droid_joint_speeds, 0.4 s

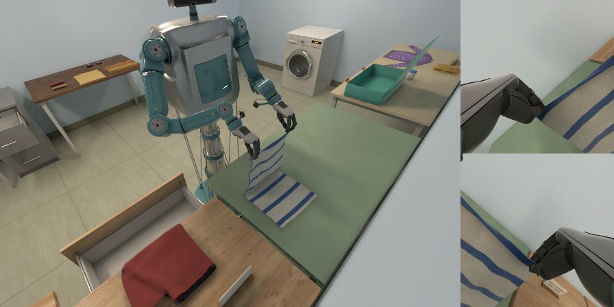R joints 31 28 -55 108 -4 -74 61, 493 -121 1104, 26 0 -97, 97 -2 26, 1, tips 12 39 124, 19 53 124, 3 56 125. L joints 19 11 -35 107 -12 -74 39, 496 106 1117, 25 1 -97, -97 -1 -25, 0, tips 12 -48 121, 20 -46 123, 3 -53 124. Torso joints 562. Base. Camera 963 -638 1745, -58 47 -67, 68 73 -7

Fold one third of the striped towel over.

[-0.15, -0.10, 0.20, 0.03, -0.08, 0.00, -0.19, 1.00, 0.000, 0.000, 0.000, 0.000, 0.000, 0.000, 0.000, 0.000, 0.000, -0.06, -0.09, 0.10, 0.02, -0.06, 0.02, -0.12, 1.00, 0.000, 0.000, 0.000, 0.000, 0.000, 0.000, 0.000, 0.000, 0.000, -0.091, 0.000, 0.000, 0.000]
